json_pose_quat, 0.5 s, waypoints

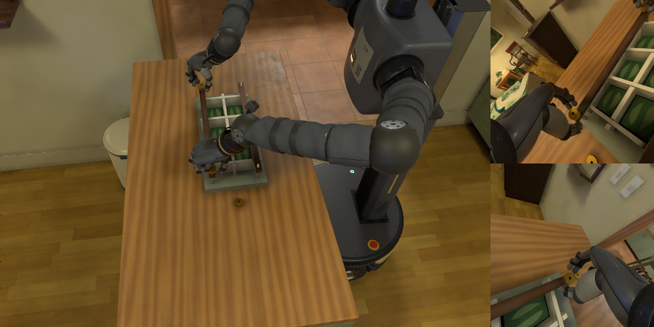R 587 -57 90, 0 0 -100, 74 -68 0, 33, tips 15 23 124, 24 71 126, 6 71 125, -10 41 63, -21 40 58. L 559 276 90, -1 0 -100, -93 36 1, 34, tips 15 -22 124, 24 -70 125, 7 -71 126, -10 -40 65, -21 -39 59. Base. Camera 512 916 930, -4 -61 -79, -100 7 0
{"right": {"position": [0.587, -0.057, 0.090], "rotation": [0.001, -0.916, -0.402, 0.000], "gripper": 0.033, "thumb": [0.015, 0.023, 0.124], "index": [0.024, 0.071, 0.126], "middle": [0.006, 0.071, 0.125], "ring": [-0.010, 0.041, 0.063], "little": [-0.021, 0.040, 0.058]}, "left": {"position": [0.559, 0.276, 0.090], "rotation": [0.003, 0.568, -0.823, -0.005], "gripper": 0.034, "thumb": [0.015, -0.022, 0.124], "index": [0.024, -0.070, 0.125], "middle": [0.007, -0.071, 0.126], "ring": [-0.010, -0.040, 0.065], "little": [-0.021, -0.039, 0.059]}, "base": [0.000, 0.000, 0.000]}

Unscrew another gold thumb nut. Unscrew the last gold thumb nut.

{"right": {"position": [0.587, -0.056, 0.090], "rotation": [-0.001, -0.997, -0.082, -0.001], "thumb": [0.015, 0.024, 0.124], "index": [0.024, 0.072, 0.125], "middle": [0.006, 0.070, 0.125], "ring": [-0.010, 0.041, 0.065], "little": [-0.021, 0.039, 0.059]}, "left": {"position": [0.559, 0.277, 0.090], "rotation": [0.002, 0.255, -0.967, -0.001], "middle": [0.006, -0.071, 0.125], "little": [-0.021, -0.039, 0.060]}, "base": [0.000, 0.000, 0.001]}
